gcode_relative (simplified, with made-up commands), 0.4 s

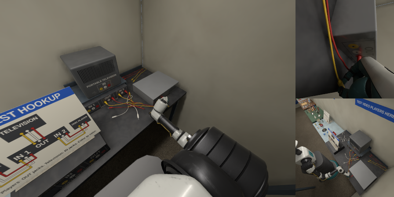R 380 -522 14, -26 -57 -78, 91 -41 0, 0, tips 16 38 123, 16 58 125, 7 45 63, -10 43 56, -22 42 51. Base. Head -38 45. Camera 66 -54 671, 54 -43 -72, -62 -79 1

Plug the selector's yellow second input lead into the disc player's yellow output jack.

G91 G1 X-1.7 Y3.9 Z2.0 A0.0 B0.0 C3.0 S0.0
M100 (thumb) -0.4 -1.7 0.9
M100 (index) 0.0 0.8 0.9
